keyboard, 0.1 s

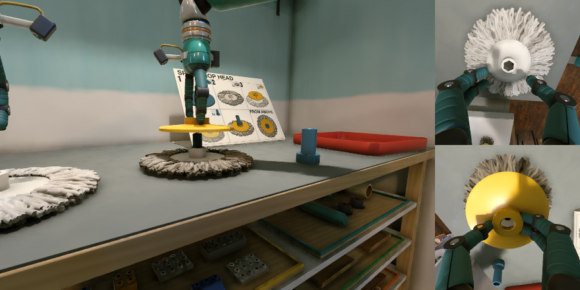R -41 4 444, 0 100 0, -26 0 97, 44, tips 0 -32 145, 12 29 146, -12 29 146. L -282 5 246, -2 100 0, 55 2 -83, 64, tips 0 41 145, 12 -40 147, -12 -40 146. Base. Camera 104, 0 14 99, 100 0 0

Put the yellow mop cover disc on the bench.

R> r1 x15
